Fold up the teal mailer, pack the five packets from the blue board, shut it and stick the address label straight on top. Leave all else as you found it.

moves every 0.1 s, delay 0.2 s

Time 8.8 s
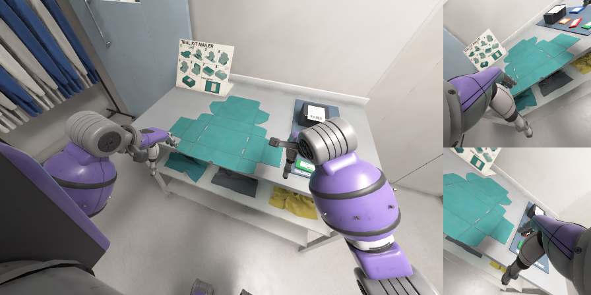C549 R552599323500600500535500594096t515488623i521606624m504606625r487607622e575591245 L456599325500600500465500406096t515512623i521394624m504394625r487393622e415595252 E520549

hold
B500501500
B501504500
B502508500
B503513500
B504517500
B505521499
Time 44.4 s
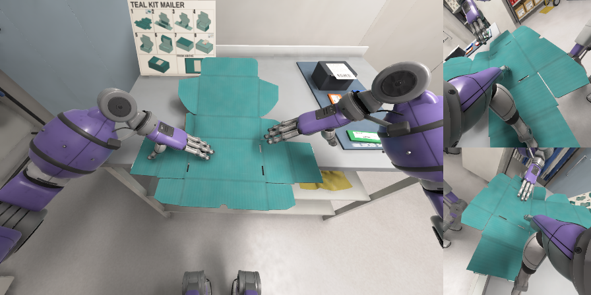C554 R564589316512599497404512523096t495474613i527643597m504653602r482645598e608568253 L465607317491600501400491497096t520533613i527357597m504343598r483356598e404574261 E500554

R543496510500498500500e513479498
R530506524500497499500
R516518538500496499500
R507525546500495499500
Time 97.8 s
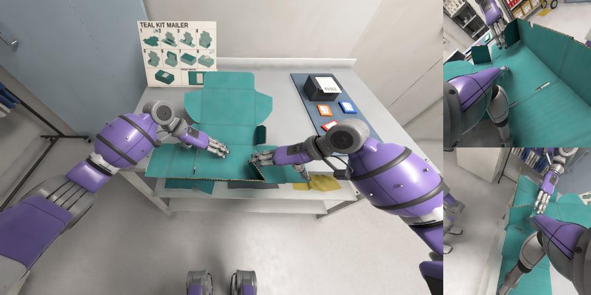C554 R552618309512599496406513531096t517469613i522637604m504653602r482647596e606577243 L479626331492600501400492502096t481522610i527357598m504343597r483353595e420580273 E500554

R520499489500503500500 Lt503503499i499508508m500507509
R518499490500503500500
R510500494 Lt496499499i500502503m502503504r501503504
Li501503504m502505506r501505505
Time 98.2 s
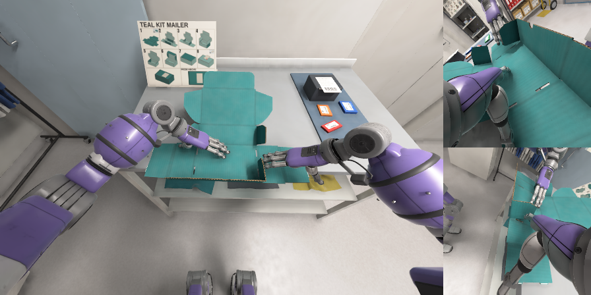C554 R560617305511599496408512537096t517469613i526643597m504653602r482647596e611573235 L479626331494600501400494503096t484525608i526360600m503345600r483357599e419580273 E500554

R500500501 Li501504505m503507508r501507507
Li501507506m503509510r501506506
Li501503503m503511511r500507506
Li501501501m502510510r500505504
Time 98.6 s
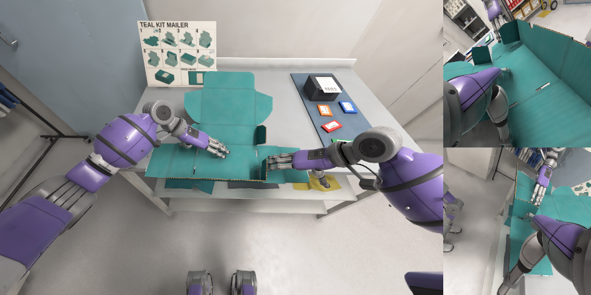C554 R562617304512599496408512538096t517469613i526643597m504653602r482647596e612572235 L479626331494600501400494502096t480524608i526359601m505345600r483358601e420580273 E500554

R505503508500495500500 Li500503502r499504503
R512506519500487501500 Li499501501m501510510
R517508526500483501500 Li498501500r498504503
R518509528500482501500 Li498502501m500511510r498503503
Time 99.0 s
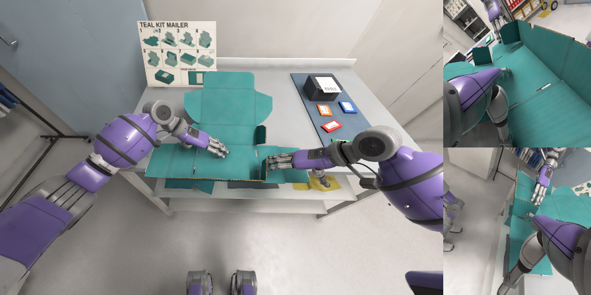C554 R563618307512599496406512533096t517469613i526643597m504653602r482647596e611572239 L479626331494600501400494502096t480524608i527360601m505346601r483360602e420580273 E500554

R508509531500485501500 Li498503502m500511511
R492508534500490500500 Li499503503r499503503
R479506527 Li499505506r501503504
R473503512 Li501505506m502510511
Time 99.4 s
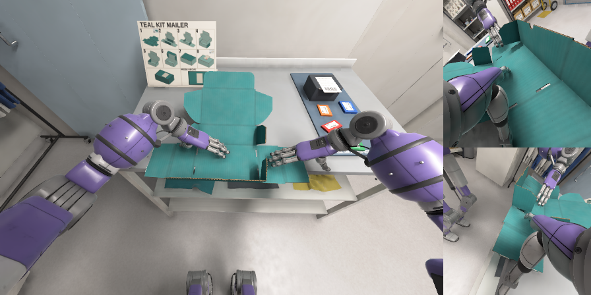C554 R568621319510599499401510510096t517469613i526643597m504653602r482647596e604575253 L479626331494600501400494503096t480524608i525361601m504346601r482360602e419580272 E500554

R472502502500500500500 Lr502503504
R473503499 Li502505505r502503503
R476504500 Li502504504m502510510r502501500
R481506500 Lm502507507r501495494
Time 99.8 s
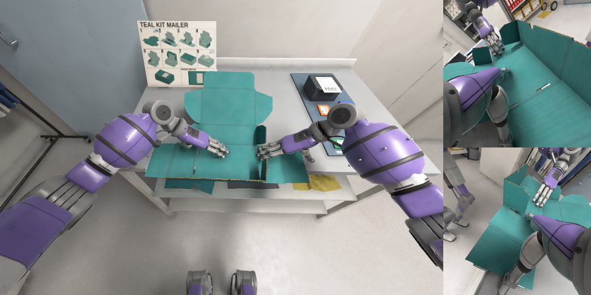C554 R557623324511599499401511507096t517469613i526643597m504653602r482647596e598578258 L479626331495600501400495502096t480524608i526361602m504347602r483359603e419580273 E500554

R486508501 Li501503502m501504504r500495494
R493511501r499501498 Li501501500m500503503r498496494
R497510501r499502497 L497503497i501500499m499504504r499502501
R499507500m499495507 L498496495i500502502m499505505r499504504
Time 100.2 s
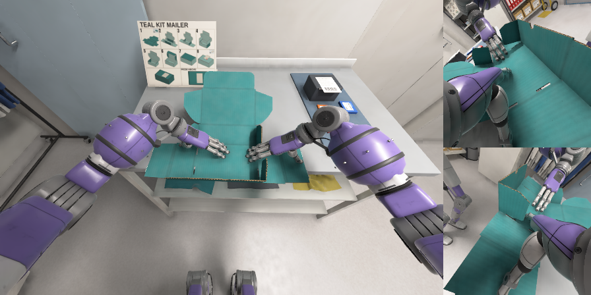C554 R550625324510600499401510508096t517469613i526643597m505656598r482647596e596580258 L479626331494600501400494502096t480524608i526360600m505345600r484355597e419580273 E500554

Rt502501501m498493509r500503496 L498490494i500503503m500507507
R500506499t505501501m497490511r500505493 L498486495i499502503m502507508r500502503
Rm497489512 L491481493500499502500i499500500m502504504
Rt505502502m496490511r499504493 L479478491500497501500m501497498
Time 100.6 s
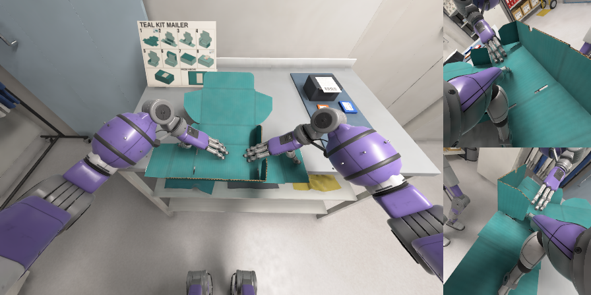C554 R549626324508600500401508508096t519468613i526643597m505656599r482648594e596580258 L478622329490600500401490502096t480524608i526362603m504351606r483359601e418579272 E500554

Rm496488512r499503494 L468476488500495501500i500499499m500495495
Rt505502502r499502497 L462475486499494501500
L458474485499494501500m499498497
L459475486499494501500
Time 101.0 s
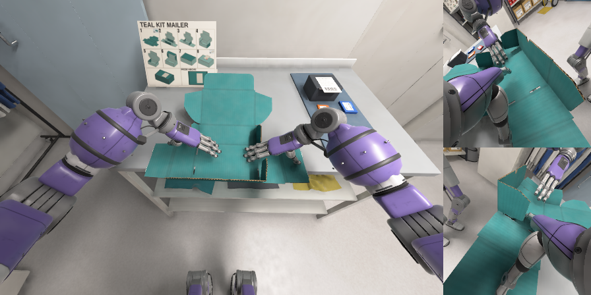C554 R549625324508600500401508507096t521468613i526643597m504655600r482651590e596580258 L468613324489599500401489497096t480524608i526361602m505348604r483359602e407575267 E500554

L459478484499494501500
L458484481499494500500
L458492477499495500500
L458499473499495500500
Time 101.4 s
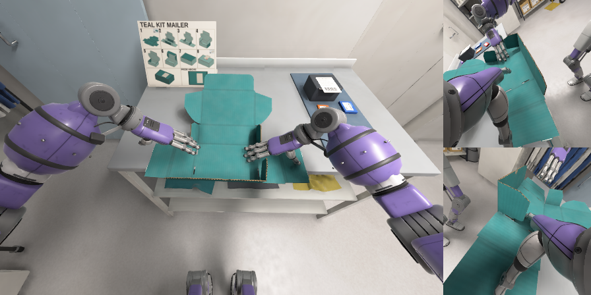C554 R549625324508600500401508507096t523468614i526643597m504655600r481653587e596580258 L448602316488599499402488487096t480524608i526361602m504347602r483359602e393567255 E500554

L459503471500495500500
L459505471500495500500
L465506472499495501500e475443465
L479508474499496500500e481427483
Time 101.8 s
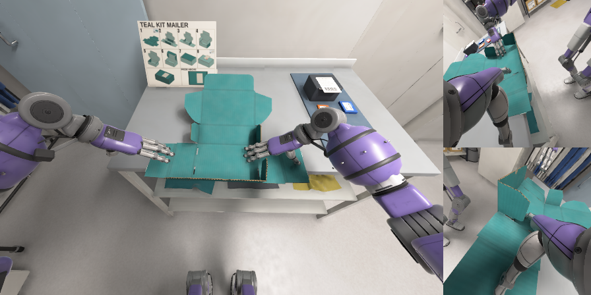C554 R549625324508600500401508507096t523468614i526643597m504654601r481653587e596580258 L430603304489599498403488479096t480524608i526361602m504347602r483359602e380553237 E500554

L488509475499496499500e489412498
L494513472500495499500
L498519464500492500500
L501518466500492499500
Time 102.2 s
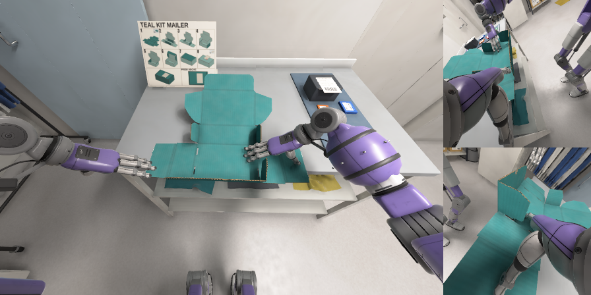C554 R549625324508600500401508507096t523468614i526643597m503654601r481653587e596580258 L424606294489599497404489474096t480524608i526361602m504347602r483359602e375520234 E500554

L501508483
L500502497
hold
hold
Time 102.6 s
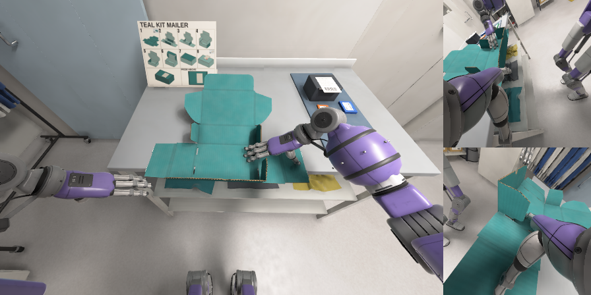C554 R549625324508600500401508507096t523468614i526643597m503654601r481653587e596580259 L424611283490599497406490466096t480524608i526361602m504347602r483359602e376510235 E500554

hold
hold
L501500502
hold
hold
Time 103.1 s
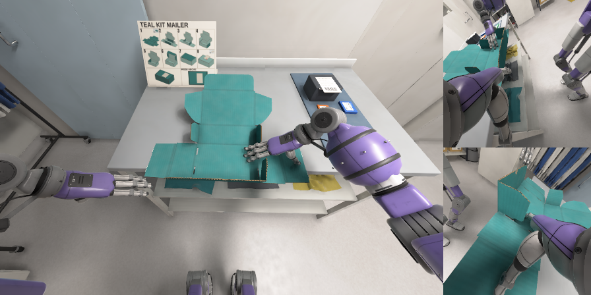C554 R549625324508600500401508507096t523468614i526643597m503654601r481653587e596580258 L424611283490599496406490467096t480524608i526361602m504347602r483359602e376511234 E500554

hold
Lt518505505i501496495r499496496
hold
Lt518506503
Lt518509499
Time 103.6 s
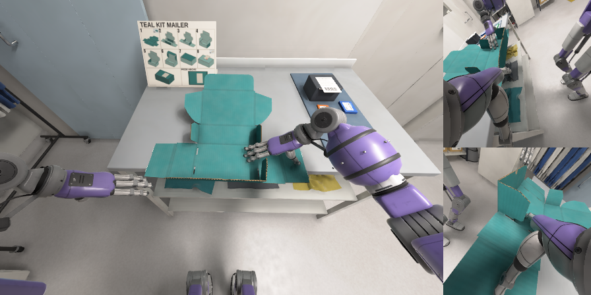C554 R549625324508600500401508507096t523468614i526643597m503654601r481653587e596580258 L424611283490599496406490467096t494522615i527358598m504347602r482356599e376511235 E500554

Lt518509498
Lt514506499r500500499
Lt507504498
hold
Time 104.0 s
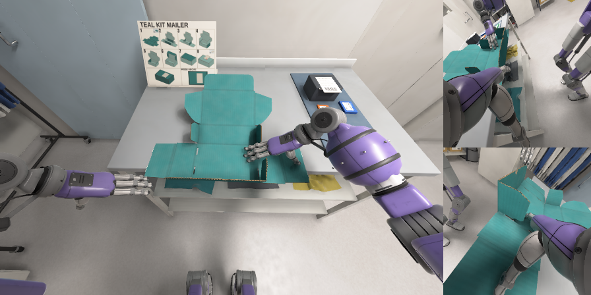C554 R549625324508600500401508507096t523468614i526643597m503654601r481653587e596580258 L424611283490599496406490467096t513528616i527357597m504347602r482355598e376511235 E500554

hold
Rt503499500i499496505m502498503r501494509
Rm503497504
Rt504499499m503495506
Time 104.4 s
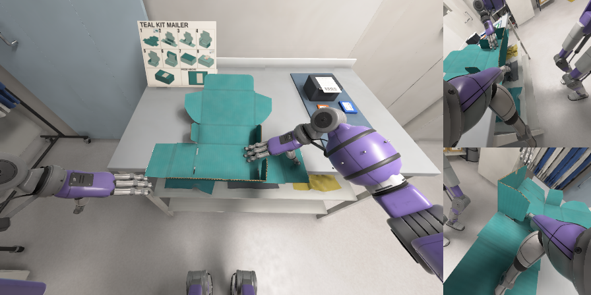C554 R549625324508600500401508507096t523468614i526643597m503654601r481653587e596580258 L424611283490599496406490467096t517531614i527357597m504347602r482355597e376511235 E500554

R500508498499501498500t505498498i500497503m501493507
Rt506499499i499495506
Rt503502501i499494507m499492509
hold
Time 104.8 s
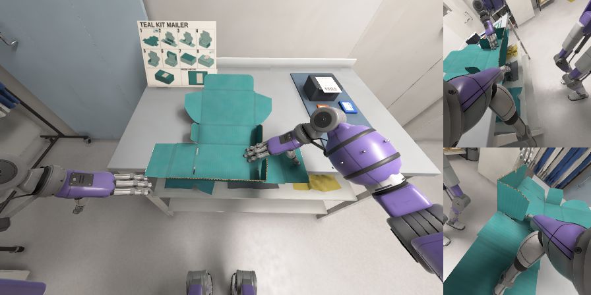C554 R549625324508600500401508507096t526468613i526641600m506655599r482647596e595580258 L424611283490599496406490467096t517531614i527357597m504347602r482355597e376511234 E500554

Rt494500500i500500499m499498502r500500499
R502508499t490502501i500505494m498497503r500503495
Rt486503502i500505494m498496505r499504494
Rt489504502i500502497m498493508r500500498
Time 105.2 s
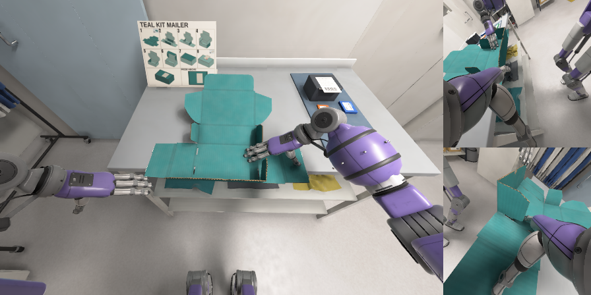C554 R549626324508600500401508507096t525468613i526641600m505655600r482646596e596580258 L424611283490599496406490467096t517531614i527357597m504347602r482355597e376511234 E500554

Ri500498502m498491510r500496504
Rt492504502i500496505m499489513r500496506
L501502501
L514510499500499501500
